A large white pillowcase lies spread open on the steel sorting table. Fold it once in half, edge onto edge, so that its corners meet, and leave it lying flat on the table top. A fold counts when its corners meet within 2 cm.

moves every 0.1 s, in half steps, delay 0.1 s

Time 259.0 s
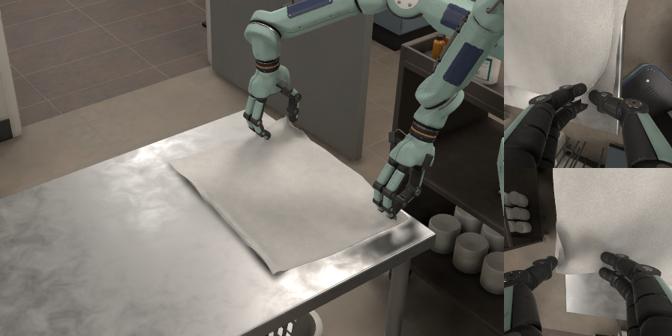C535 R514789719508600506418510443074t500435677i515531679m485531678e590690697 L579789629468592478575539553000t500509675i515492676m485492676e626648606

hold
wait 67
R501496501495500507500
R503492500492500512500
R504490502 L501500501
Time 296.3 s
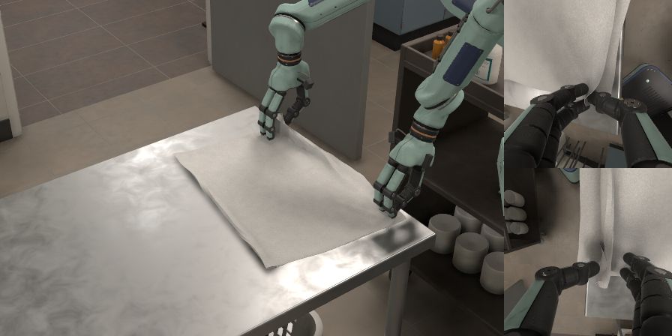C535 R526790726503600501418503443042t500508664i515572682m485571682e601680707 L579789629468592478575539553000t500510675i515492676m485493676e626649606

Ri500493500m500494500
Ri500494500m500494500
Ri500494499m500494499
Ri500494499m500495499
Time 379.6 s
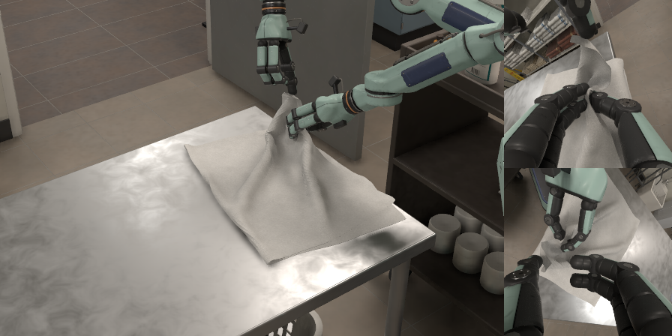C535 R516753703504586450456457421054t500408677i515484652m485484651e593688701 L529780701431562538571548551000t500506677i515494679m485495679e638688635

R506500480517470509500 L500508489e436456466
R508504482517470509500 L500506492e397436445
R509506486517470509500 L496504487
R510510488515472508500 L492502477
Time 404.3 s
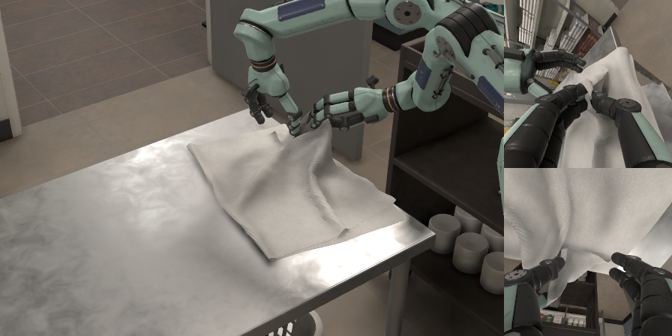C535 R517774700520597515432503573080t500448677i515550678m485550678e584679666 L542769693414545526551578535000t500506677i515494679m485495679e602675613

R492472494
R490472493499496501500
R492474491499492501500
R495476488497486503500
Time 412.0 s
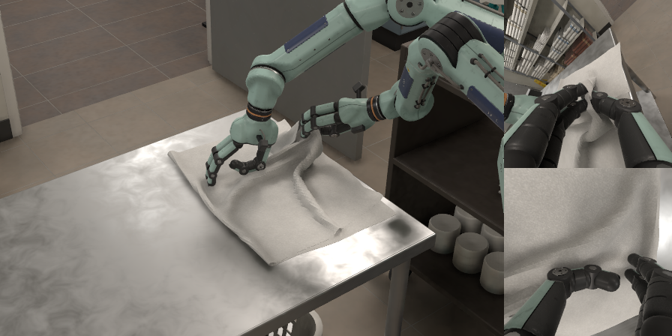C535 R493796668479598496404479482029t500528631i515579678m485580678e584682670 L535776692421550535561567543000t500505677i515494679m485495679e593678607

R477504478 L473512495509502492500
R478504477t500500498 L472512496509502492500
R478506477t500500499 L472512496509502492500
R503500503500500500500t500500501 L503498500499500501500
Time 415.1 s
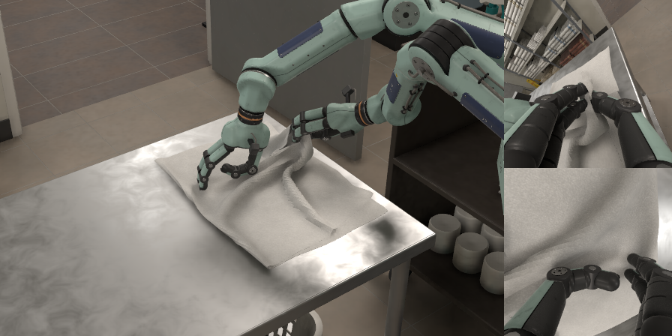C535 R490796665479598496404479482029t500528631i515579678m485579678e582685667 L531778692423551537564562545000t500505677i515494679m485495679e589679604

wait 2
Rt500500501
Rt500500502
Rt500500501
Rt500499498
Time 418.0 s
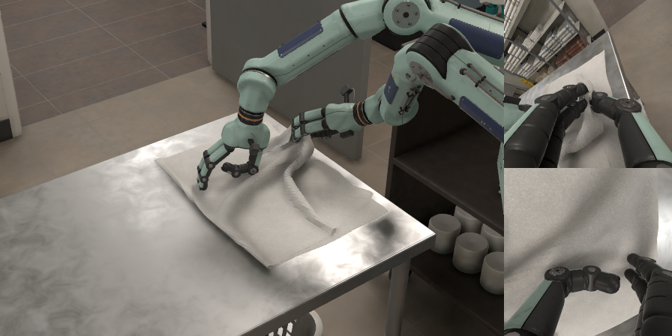C535 R490796665479598496404478482029t500527629i515578678m485579678e582685668 L531781697426553541567557548000t500505677i515494679m485495679e588682605

R500506500t500501503 L509514519506504495500
R500506500t500501504 L509512519506504495500
L509512519506502495500
Rt500500499 L511514517506502495500
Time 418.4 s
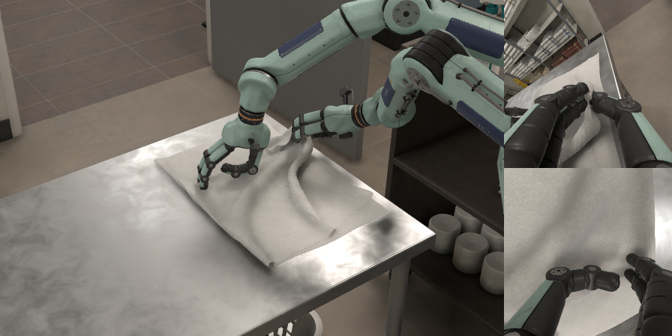C535 R490796666478597496404478482027t500528633i515577678m485579678e582685668 L532784700428554544569553549000t500505677i515494679m485495679e587685605

R500508497 L511514517506502495500
L508512514506502495500
L508508514506502495500
L509504513
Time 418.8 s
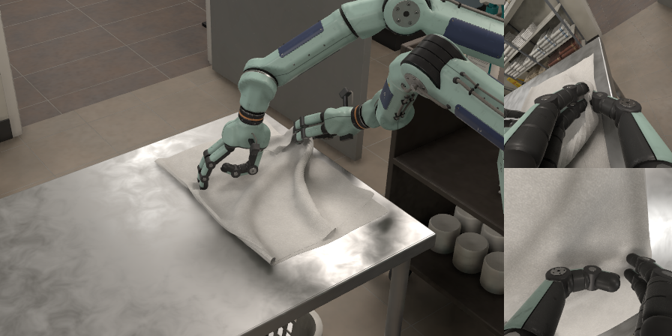C535 R490796666478597496404478482027t500528631i515577678m485579678e582685668 L533786703430554546571549551000t500505677i515494679m485495679e586688606

hold
Rt500499497 L506500503
hold
hold
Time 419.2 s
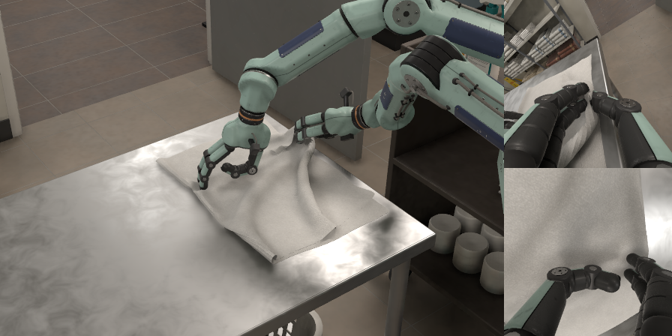C535 R490796666478597496404478482028t500528629i515577678m485578678e582685668 L534787704430554547572548551000t500505677i515494679m485495679e587688606

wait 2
Rt500500501
hold
Rt500501502
Rt500501502
Rt500501502
Rt500501502
Rt500500501
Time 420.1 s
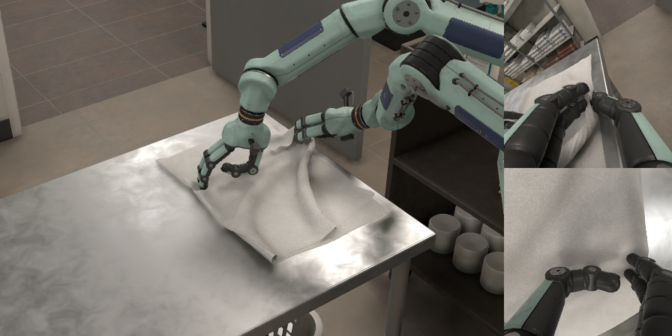C535 R490796666478597496404478482027t500528631i515577678m485578678e582685668 L534787704431554547572548551000t500505677i515494679m485495679e587688606

Rt500499498
hold
Rt500499497
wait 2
Rt500500501
hold
Rt500501502
Rt500501502
Rt500501502
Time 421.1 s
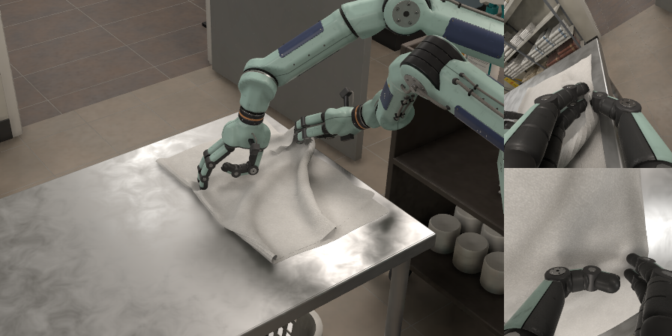C535 R490796666478597496404478482028t500528630i515577678m485578678e582685668 L534787704431554547572548551000t500505677i515494679m485495679e587688606

hold
Rt500499498
hold
L501500501t500480489i500516492m500517491
Rt500499499 L500498497t500502496i500496497m500496497
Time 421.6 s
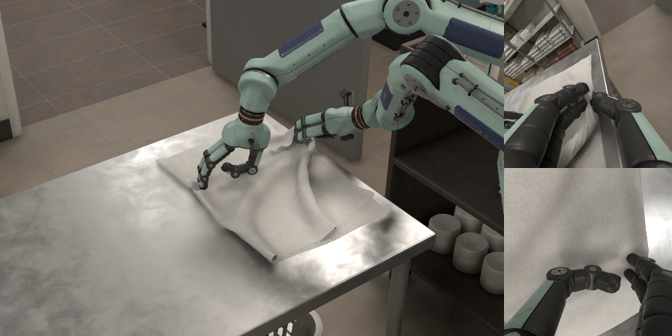C535 R490796666478597496404478482028t500527629i515577678m485578678e582685668 L534787704431554547572548551000t500505677i515494679m485495679e587688606

L496496496t500524500i500476500m500473500
L493494495t500540501i500470501m500466500
Rt500501501 L490496495t500538501i500472501m500469500
L489496494t500523500i500477500m500478499
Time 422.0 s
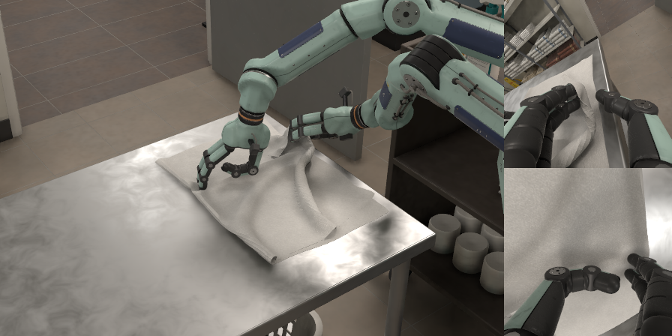C535 R490797665478597496404478482030t500527629i515579678m485579678e582685668 L533786703431555547572548550050t500539677i515467679m485465679e586687605

Rt500501502 L489494494t500508499i500487499m500489499
Rt500501503 L490494495t500502500
Rt500501504 L492496494
L492496494i500499500
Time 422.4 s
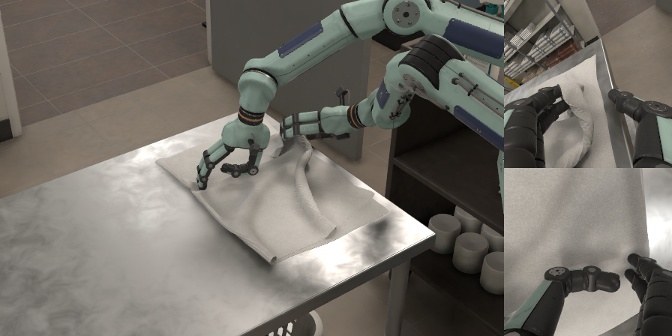C535 R490797665478598496404478482029t500528632i515579678m485580678e582685668 L531785702431555547572548551070t500547676i515455678m485455678e585687604

Rt500500499 L492494494
L492494494
Rt500499499 L490496493
L490496493
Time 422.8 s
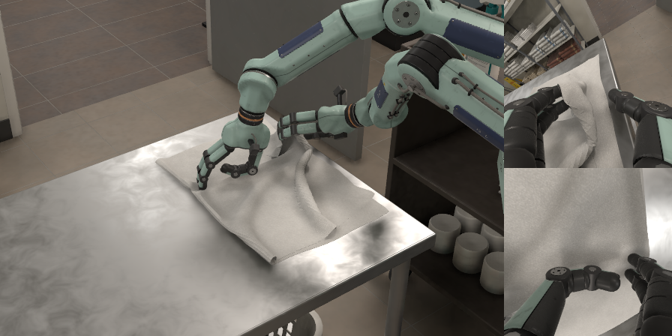C535 R490797665478598496404478482029t500528631i515579678m485580678e582685668 L529784701431555547572548551070t500547677i515455678m485454678e585686603

L492494494
Rt500499497 L493494495
Rt500499497 L493496495
Rt500499497
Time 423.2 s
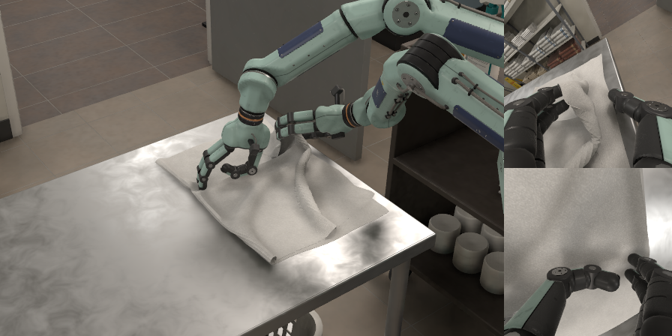C535 R490797665478598496404478482030t500527630i515579678m485580678e582685668 L528783699431555547572548550070t500547677i515455678m485454678e584685601

Rt500500498 L497500500
Rt500500499
hold
Rt500500502
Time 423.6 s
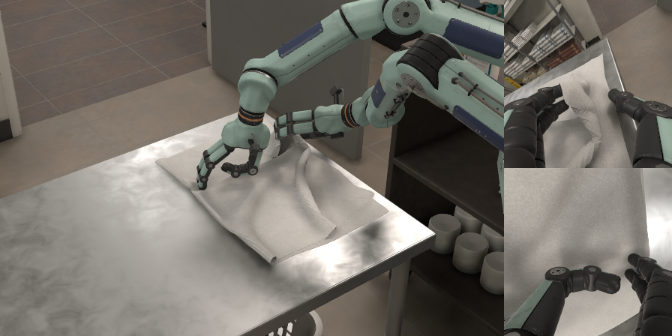C535 R490797665478598496404478482030t500527628i515579678m485580678e582685668 L527783699431555547572548551070t500547677i515455678m485454678e584685601

Rt500501504
Rt500501505 L501498501
Rt500501505 L507494505
Rt500501505 L510492507
Rt500501503 L511490509e503496500
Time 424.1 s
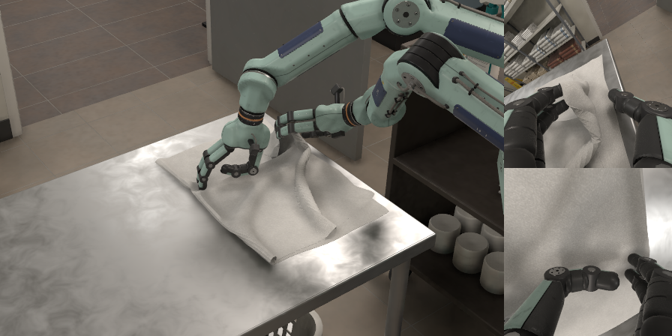C535 R490797665478598496404478482029t500528634i515579678m485580678e582685668 L528782700431555547572548551070t500547677i515455678m485454678e584684602

Rt500500498 L512490508
L511492506
L507494505
Rt500500498
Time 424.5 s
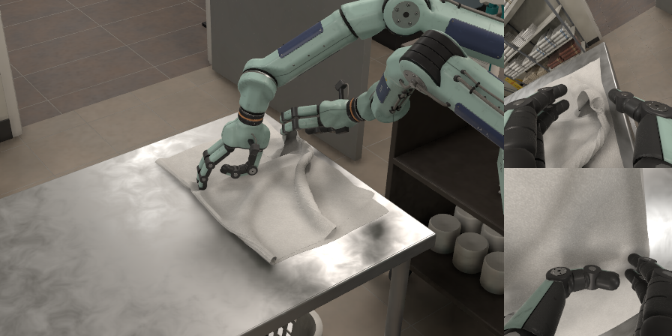C535 R490797665478598496404478482029t500528633i515579678m485580678e582685668 L531780701431555547572548551070t500547677i515455678m485454678e585683602

Rt500499497
hold
Rt500499498
Rt500499498
L500500500
R501500499t500500499 L507494496499500499500
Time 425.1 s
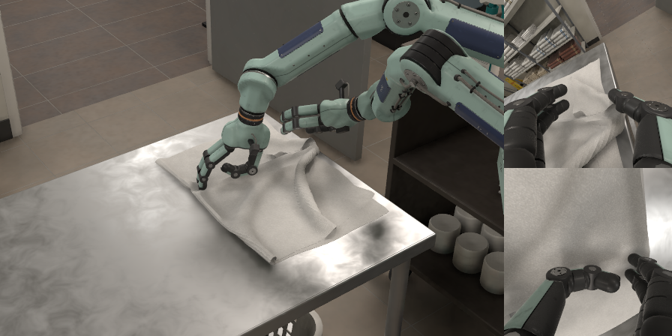C535 R490797665478598496404478482030t500527629i515579678m485580678e582685668 L531780702431555547572548551070t500547677i515455678m485454678e585683602

R501494499t500500501 L516486491497500497500
R501486499t500501502 L529478484495500494500
R500476497t500501503 L538472479492502494500
R500470500t500501504 L542468475490502493500
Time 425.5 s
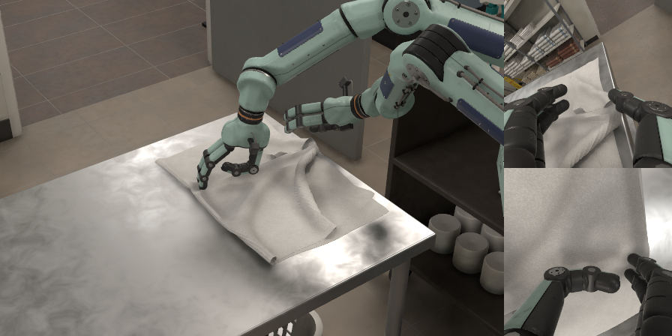C535 R490795665479598496404479482029t500528630i515579678m485579678e583684667 L535777699433558546573547549070t500547677i515455678m485454678e588676600

R499470501t500501505 L546468471489500491500
R501468504500498500500 L547468468489500491500
R503466509500496500500t500500497 L544468465488502490500
R505464517501490499500t500499497 L540470460486502488500e512454469
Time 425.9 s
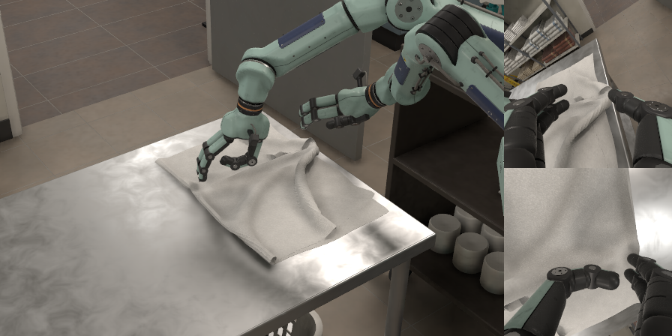C535 R490788666479598496404479481028t500529635i515579678m485579678e584680668 L545770692436564542577546545070t500547677i515455678m485454678e592665596

R509466527501484499500 L536474456485502487500
R511464539501480499500t500499498 L527482450484502485500
R514466547502474496500 L523486446482502484500
R515466554502470496500t500500499 L519490441481502482500
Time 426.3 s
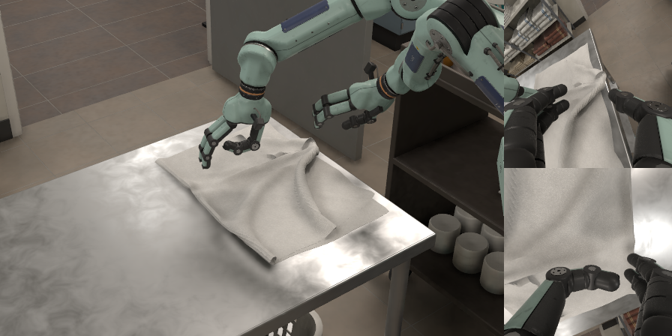C535 R492782671481598495406480471029t500528632i515579678m485579678e586677672 L551765684442573537581544539070t500547677i515455678m485454678e594658590

R516470556502470496500t500500501 L514490441480502481500
R516470559500470497500 L511492441478502482500
R515472560502468496500 L509490442478502482500
R515474560503468497500t500500497 L504492442479502484500
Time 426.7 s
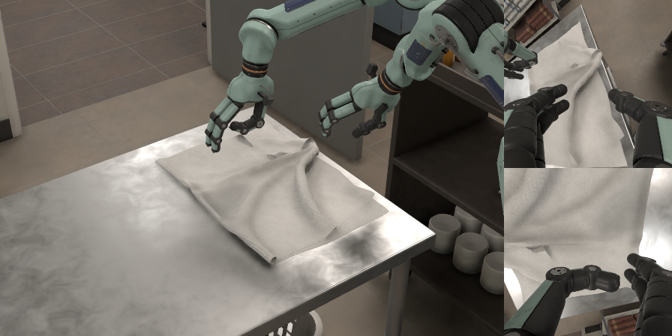C535 R496774684485598492416483448029t500528631i515579678m485579678e590676682 L555763670454585526587538531070t500547677i515455678m485454678e593652579

R519478553503468497500t500499497 L495496445481502482500
R526484549503468497500t500499497 L485502451482502484500
R531494548502470496500 L472506458485502487500
R532502547502470496500 L458512463486502488500
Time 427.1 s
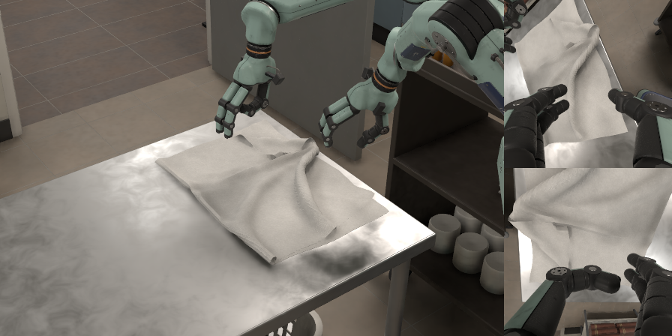C535 R500770696489599491431485429029t500527628i515579678m485579678e593676689 L554763658464592515591532525070t500547677i515455678m485454678e588653573

R534506545502470496500t500500501 L446516468486500488500
R535508544503470497500 L443520471488500490500
R538510544503470497500t500501502 L443520471489502491500
R538506544502470496500t500501503 L442520469489502491500
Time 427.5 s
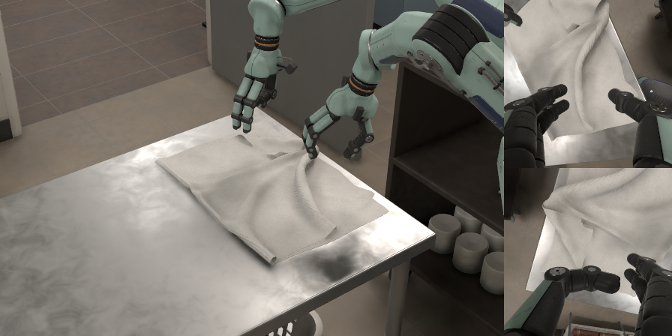C535 R507771704492599490445487417029t500527629i515579678m485579678e595675694 L544766652471595508594527522070t500547677i515455678m485454678e583658571

R537504542502472496500t500501504 L440518471489500491500
R532506541501474499500t500501505 L444516475490500493500
R530508535501476499500t500501503 L450514478492502491500
R526508528500480497500t500500497 L460510480493502493500
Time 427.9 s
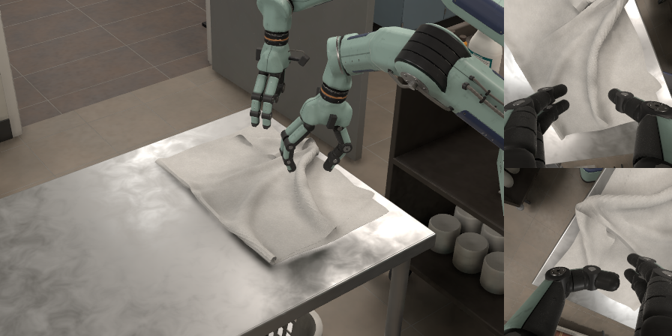C535 R515773714496599490466489407028t500528634i515579678m485579678e600675700 L531770646478598500596522519070t500547677i515455678m485454678e575668570

R519506521500486497500t500499497 L471506483494500497500
R511504512501492499500t500499497 L483504491
Rt500499499
L500500500500500500500
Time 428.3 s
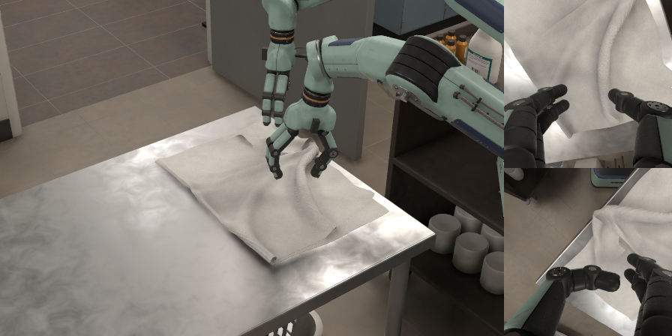C535 R519774718498600490475490404028t500528631i515579678m485579678e601675702 L526772643481598497596520518070t500547677i515455678m485454678e573671570

hold
Rt500501501 Lt500491500i500489500m500489500
Rt500501501 L500498500t500488502i500482500m500482500
Rt500500497 Lt500478496i500482499m500482499
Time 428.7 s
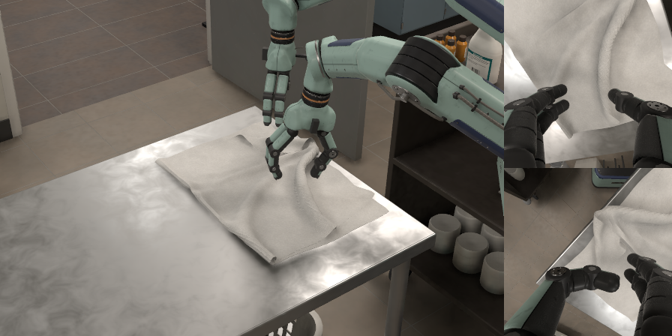C535 R519774718499600491475490404029t500527631i515579678m485579678e601675702 L526772643481598497596520517071t500546677i515453678m485453678e573671570

Rt500499497 Lt500473491i500485499m500485499
Lt500474491i500489500m500490500
Rt500499499 Lt500476487m500493500
Lt500479488i500494500m500494500
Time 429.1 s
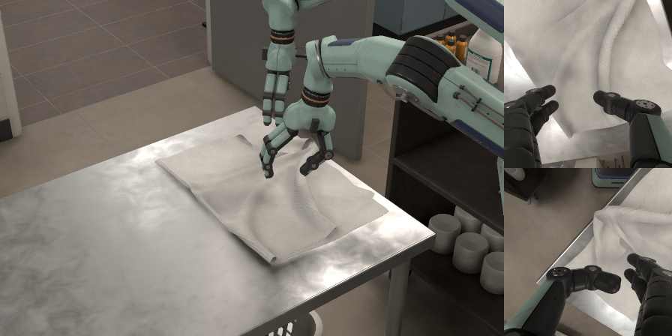C535 R519774718499600491475491404029t500527628i515579678m485579678e601675702 L526771643481598497596520518060t500513669i515431678m485431678e573671570

Rt500500501 Lt500481488i500494500m500494500
Lt500485491i500494500m500494500
Rt500501502 Lt500486492i500494500m500495500
Rt500501502 Lt500487493m500496500
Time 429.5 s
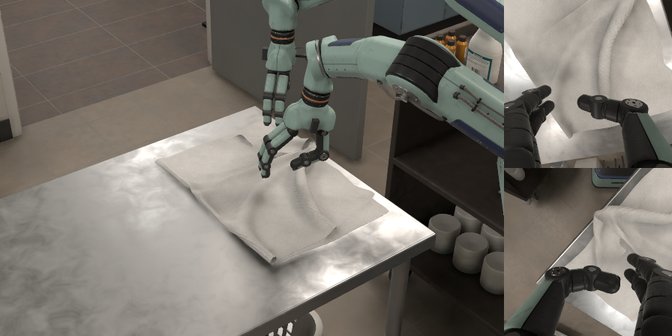C535 R519774718499600491475491404029t500527629i515579678m485579678e601675702 L526771643481598497596520518044t500491655i515424678m485425678e573671570

Rt500501502 Lt500488493i500498500
Rt500501503 Lt500488492
Rt500500502 Lt500491493
R503506500t500499498 L499508501t500494494
